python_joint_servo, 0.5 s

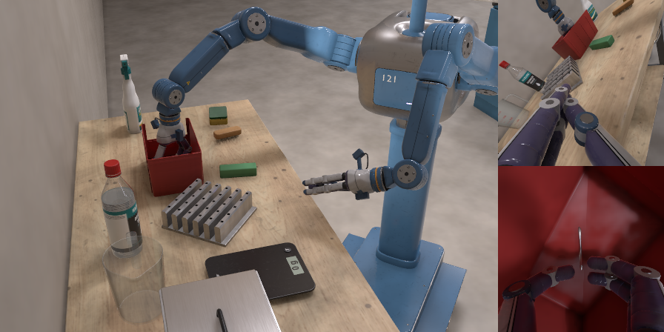R joints 126 37 61 154 58 -9, 597 -542 29, 4 -5 -100, -99 16 -4, 16, tips 0 -17 130, 12 16 131, -12 16 130. L joints 126 -14 93 101 -68 -101, 595 -74 90, 16 -92 -35, -74 13 -66, 0, tips 0 -22 143, 12 -23 158, -12 -21 157. Torso joints 713. Camera 1623 364 813, -73 -45 -51, -51 86 -3
right.servo_j([2.203, 0.654, 1.061, 2.692, 1.006, -0.165])
right.gripper.move(0.016)
right.move_thumb(0.000, -0.017, 0.130)
right.move_index(0.012, 0.016, 0.131)
right.move_middle(-0.012, 0.016, 0.130)
left.servo_j([2.197, -0.248, 1.625, 1.763, -1.194, -1.765])
left.gripper.move(0.000)
left.move_thumb(0.000, -0.022, 0.143)
left.move_index(0.012, -0.023, 0.158)
left.move_middle(-0.012, -0.021, 0.157)
torso.move(0.713)

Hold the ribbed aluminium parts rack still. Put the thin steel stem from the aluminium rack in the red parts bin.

right.servo_j([2.405, 0.634, 1.034, 2.638, 1.228, -0.145])
right.move_thumb(0.000, -0.018, 0.130)
right.move_middle(-0.012, 0.015, 0.130)
left.move_thumb(0.000, -0.037, 0.133)
left.move_index(0.012, -0.014, 0.156)
left.move_middle(-0.012, -0.009, 0.156)
